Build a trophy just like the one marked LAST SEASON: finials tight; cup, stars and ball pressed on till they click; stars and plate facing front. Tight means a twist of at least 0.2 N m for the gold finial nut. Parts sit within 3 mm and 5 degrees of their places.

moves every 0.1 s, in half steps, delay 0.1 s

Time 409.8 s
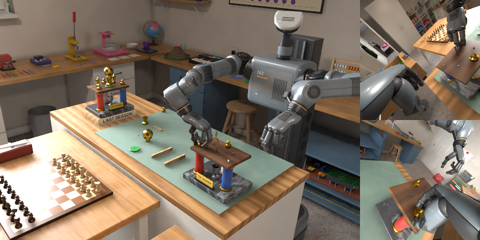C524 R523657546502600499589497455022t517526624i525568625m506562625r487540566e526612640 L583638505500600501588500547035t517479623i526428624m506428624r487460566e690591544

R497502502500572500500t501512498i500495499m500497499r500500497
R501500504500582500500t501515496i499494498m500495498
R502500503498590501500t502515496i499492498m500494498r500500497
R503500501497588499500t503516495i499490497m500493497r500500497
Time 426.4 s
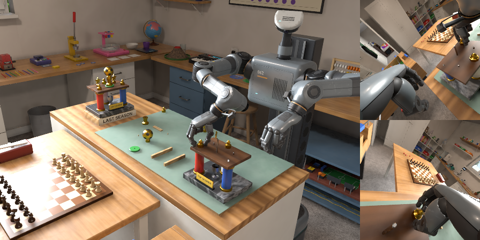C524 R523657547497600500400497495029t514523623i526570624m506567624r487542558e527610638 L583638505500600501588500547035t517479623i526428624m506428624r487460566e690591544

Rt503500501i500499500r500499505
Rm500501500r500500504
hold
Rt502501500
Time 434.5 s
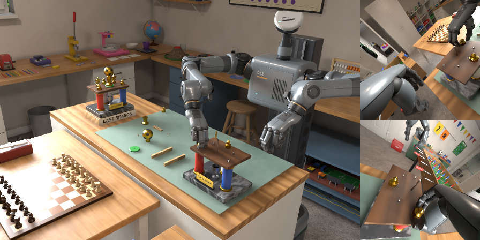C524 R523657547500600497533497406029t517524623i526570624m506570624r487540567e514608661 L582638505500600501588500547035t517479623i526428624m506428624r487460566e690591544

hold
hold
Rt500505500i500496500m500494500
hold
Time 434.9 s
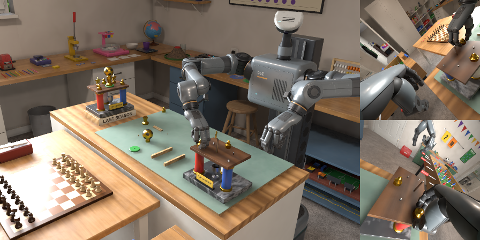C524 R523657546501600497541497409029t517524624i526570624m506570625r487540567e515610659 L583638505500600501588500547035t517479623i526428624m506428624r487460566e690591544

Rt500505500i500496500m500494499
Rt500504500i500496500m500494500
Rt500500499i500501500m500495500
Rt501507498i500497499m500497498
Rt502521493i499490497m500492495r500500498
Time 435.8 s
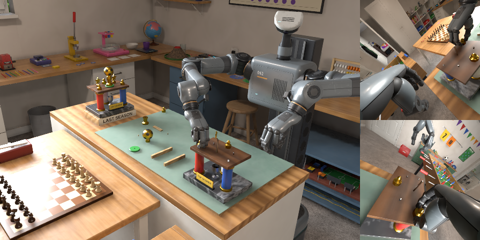C524 R523657546501600498529498404017t515530623i525565624m506562624r487540563e514608661 L583638505500600501588500547035t517479623i526428624m506428624r487460566e690591544

R500498500498548501500t506525490i499487496m500489495r500500497e496494515
R499498498498518501500t508527490i499487496m500488495r500500497 Le500494500
Rt510530487i499485495m500486493e500502500
Rt510534484i499484494m500484492r500501497
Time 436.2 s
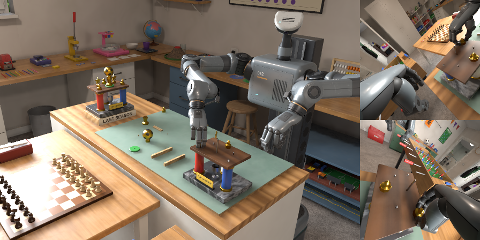C524 R523657547499600497502497400016t513531623i525564624m506562624r487540560e513607663 L583638505500600501588500547035t517479623i526428624m506428624r487460566e690591544

Rt510536483i499483494m500484492
hold
Rt511536483r500501499
hold
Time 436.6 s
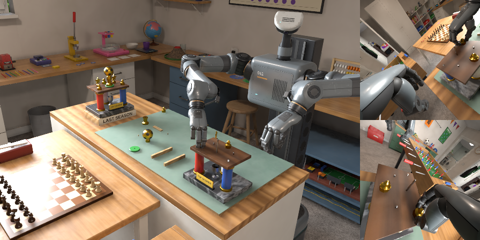C524 R523657547499600497502497400016t514531623i525564624m506562624r487542557e513607663 L583638505500600501588500547035t517479623i526428624m506428624r487460566e690591544

R497498499500504500500
R497500499500526500500
R499500498500548500500
R499498498500540500500
R503498498t511535483i498480492m500488494r500501500
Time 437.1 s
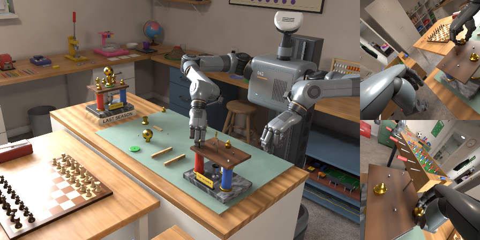C524 R523657547499600497480497402014t514532622i525565624m506559623r487542557e513607663 L583638505500600501588500547035t517479623i526428624m506428624r487460566e690591544

hold
Rt512535483m500490495
Rt510528488i499484494m500492496
Rt504511497i499494499m500497499
Rt500499500i500501500m500501500
Rt500499500
Rt500499500i500501500m500502500
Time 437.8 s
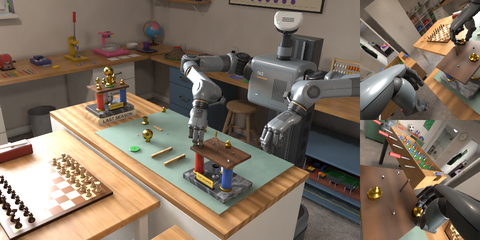C524 R522657547499600497477497403016t513530623i525567625m506559623r486543557e513607663 L583638505500600501588500547035t517479623i526428624m506428624r487460566e690591544

Rt500499500i500502500m500502500
Rt501495500i500505500m500507500r500499501
Rt503494500m500510501r500499505
Rt504495500i500502500m500509501r500497506
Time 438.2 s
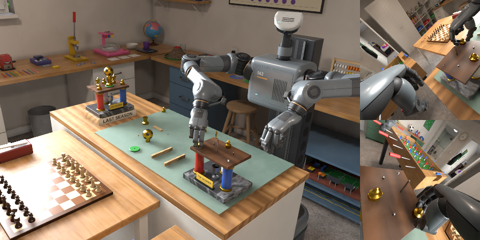C524 R523657546499600497477497403025t513526623i526570624m506564623r487542557e513607662 L583638505500600501588500547035t517479623i526428624m506428624r487460566e690591544

Rt502498500i500499500m500504501r500498507
Rt501500501m500501501r500499505
hold
R498500501r500500502
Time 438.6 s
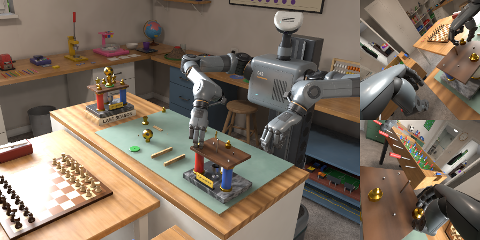C524 R523657546499600497477497403031t516523624i526570624m506570624r487540566e513607662 L583638505500600501588500547035t517479623i526428624m506428624r487460566e690591544

hold
R500502500
Rt500501500
hold
R500500500500496500500
R502500499500472500500
R502502499500442500500
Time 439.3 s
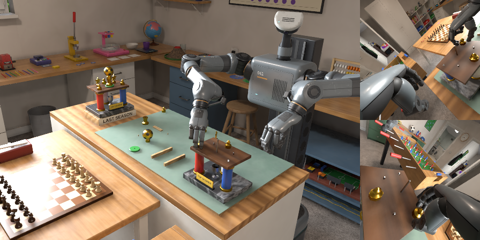C524 R523657546499600497481497402030t516524624i526570624m506570624r487540567e513607662 L583638505500600501588500547035t517479623i526428624m506428624r487460566e690591544

R501502502500426500500
R501500502499428498500
R500500500499454498500
R500500500499482498500
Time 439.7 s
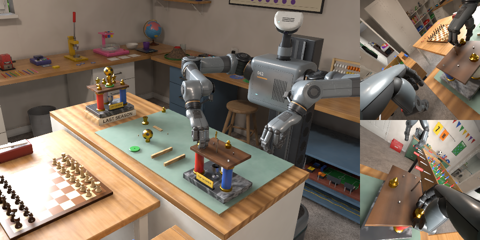C524 R523657546500600497531497405029t517524624i526570624m506570624r487540567e514609661 L583638505500600501588500547035t517479623i526428624m506428624r487460566e690591544

hold
Rt500502499i500499500m500498500
Rt500505500i500496500m500496500
Rm500496500
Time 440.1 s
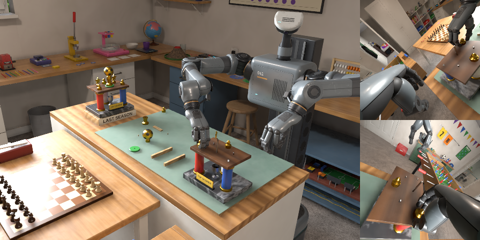C524 R524657547501600497534497406027t517525623i526569624m506569624r487540567e514610660 L583638505500600501588500547035t517479623i526428624m506428624r487460566e690591544

Ri500496500m500496500
Rt500499500i500496500m500496500
Ri500496500m500496500
Rt501507498i500498499m500498499
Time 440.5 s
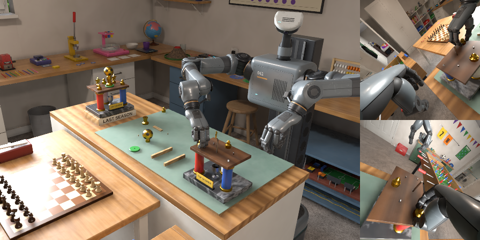C524 R524657546501600497534497406021t517527624i525565625m506564625r487540567e514609660 L583638505500600501588500547035t517479623i526428624m506428624r487460566e690591544

Rt502523493i499492497m500493496r500501498
Rt504536486i499486495m500487494r500500497
Rt505538482i499482493m500484492r500500497
R501500497500504500500t505537483m500483492r500500497
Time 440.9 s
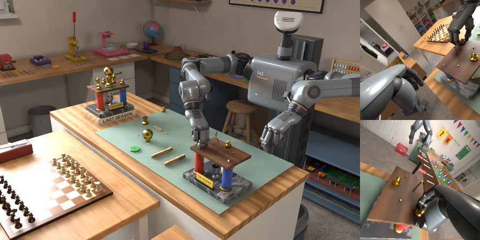C524 R523657547501600497534497406017t516531623i525564624m506563624r487540564e514610660 L583638505500600501588500547035t517479623i526428624m506428624r487460566e690591544

R501500497501532502500i498481493r500500497
R499500498501562502500r500500497
R498500497500564500500i499482494r500500497e496498512
R495500496497538499500
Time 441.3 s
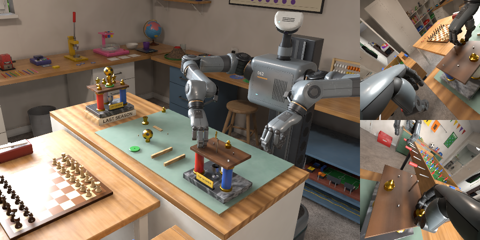C524 R524657547500600498506498400016t512531623i525562624m506564624r487540561e513607662 L583638505500600501588500547035t517479623i526428624m506428624r487460566e690591544

Rt512537482i499485494m500482491r500501497
hold
Rt514537483
Rt514537482i499484494m500482492r500501499
hold
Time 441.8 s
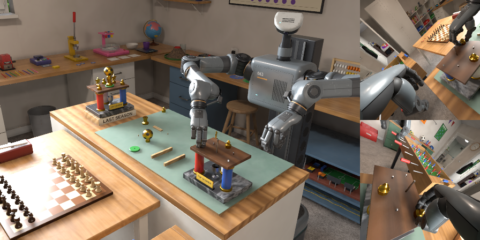C524 R524657546500600497495497400016t512530623i525562624m506563624r487542557e513608663 L583638505500600501588500547035t517479623i526428624m506428624r487460566e690592544

hold
R496500498501528502500
R496500498501552502500
R496500498500538500500t514538482m500484492r500501500
hold
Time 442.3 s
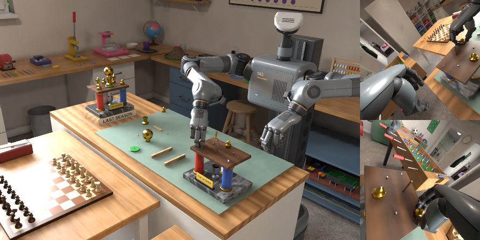C524 R524657546499600497477497403015t511531623i525563624m506562623r487542557e513608662 L583638505500600501588500547035t517479623i526428624m506428624r487460566e690592544

R502500499500504500500t515537482i498481493m500488494
R503500498
hold
Rt511529489i499485495m500491496
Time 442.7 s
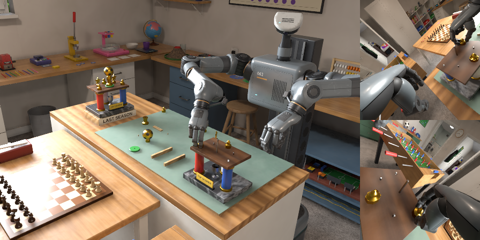C524 R523657547499600497471497404014t513531623i525564624m506559623r486543557e513608662 L583638505500600501588500547035t517479623i526428624m506428624r487460566e690592544

R503502498t504510498i499495499m500497499
R503504498t500499500i500501500m500501500
R503502498t500499500
Rt501499500i500502500m500502500
R503500498t501499500i500502500m500503500
R504498499t502494500i501505500m500507501r500499501
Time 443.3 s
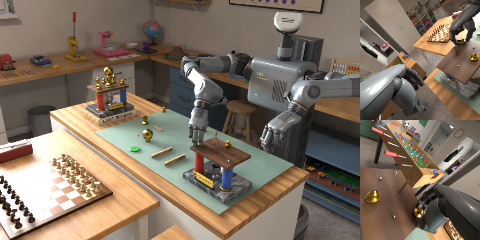C524 R523657546499600497471497404019t512528623i525566625m506561623r486543557e513608662 L583638505500600501588500547035t517479623i526428624m506428624r487460566e690592544

Rt504492500i501506500m500509501r500499505
R500498500t505493500i500504500m500507501r500497507
Rt503497500m500504501r500498507
Rt501500501r500499505
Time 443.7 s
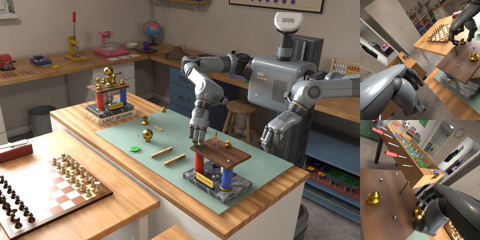C524 R524657546499600497471497404034t516521623i526572625m506570624r487541561e514608662 L583638505500600501588500547035t517479623i526428624m506428624r487460566e690592545

Rt500501500m500501500
Rm500501500
R498494501t500498500i500503500m500504500 L502502499
R500484500 L507508496
